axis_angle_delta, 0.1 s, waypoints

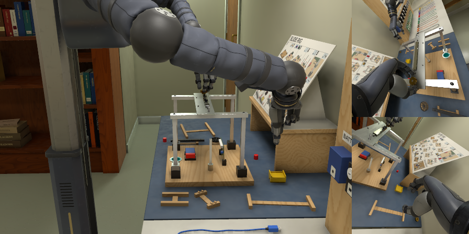R 529 -261 1035, 4 13 -99, 31 94 14, 44, tips 15 18 124, 24 76 125, 6 76 125, -10 40 66, -21 39 60. L 365 108 1085, -1 0 -100, -46 89 1, 31, tips 15 -24 124, 24 -70 126, 6 -70 125, -10 -40 66, -21 -39 60. Base. Camera 251 -1112 1362, 1 95 -30, 100 -2 -2

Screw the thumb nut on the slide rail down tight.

right position: 0.0 -0.1 0.0; rotation: -0.43 -0.35 -0.83 0.3; gripper: 4.4; thumb: 0.0 0.0 0.0; index: 0.0 0.0 0.0; middle: 0.0 0.0 0.0; ring: 0.0 0.0 0.0; little: 0.0 0.0 0.0
left position: 0.2 -0.2 0.0; rotation: 0.01 -0.02 1.00 42.7; thumb: -0.1 -0.1 0.0; index: 0.0 0.0 0.0; middle: -0.1 0.1 0.0; ring: 0.0 0.0 0.0; little: 0.1 0.0 0.0
base: 0.0 0.0 0.0
